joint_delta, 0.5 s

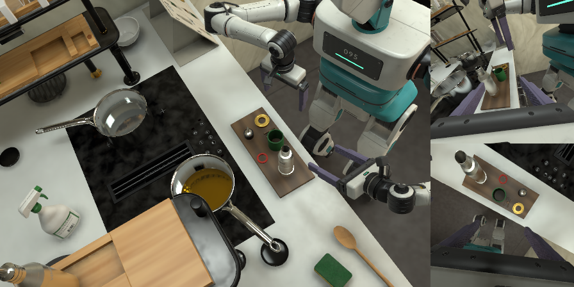R joints 104 33 -73 117 -66 106 -94, 330 -109 182, -1 -1 -100, 6 -100 1, 128. L joints 79 68 -79 106 -33 61 -88, 414 118 153, -7 -91 -41, -96 17 -21, 100. Torso joints 355. Base. Camera 885 374 1281, -23 -43 -87, -68 71 -17

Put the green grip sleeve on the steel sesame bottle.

R480450366368394403322460 L382501500492619351451500 T499 B500500500
